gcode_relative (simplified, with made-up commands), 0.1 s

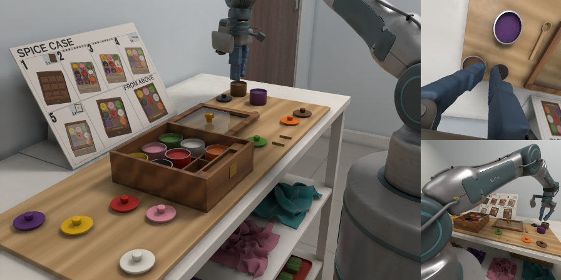R 715 -238 886, -2 7 -100, -22 97 7, 13. Base. Camera -175 806 1270, 63 -66 -41, -72 -69 0

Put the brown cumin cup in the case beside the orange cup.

G91 G1 X2.5 Y-1.0 Z-1.4
